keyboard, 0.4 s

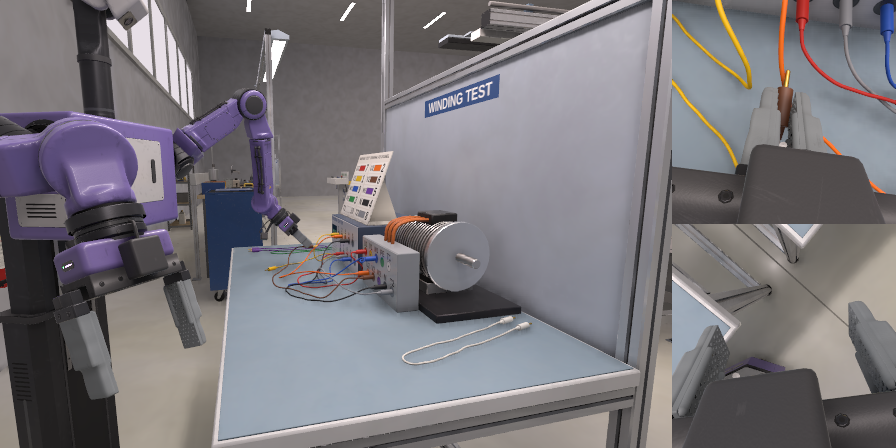R -186 184 354, 31 94 -14, -42 0 -91, 94. L -107 263 1342, 69 71 12, 18 -1 -98, 11. Base. Camera 351, 0 14 99, 100 1 0

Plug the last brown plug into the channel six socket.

L> d51 f24 w23 q1 x11
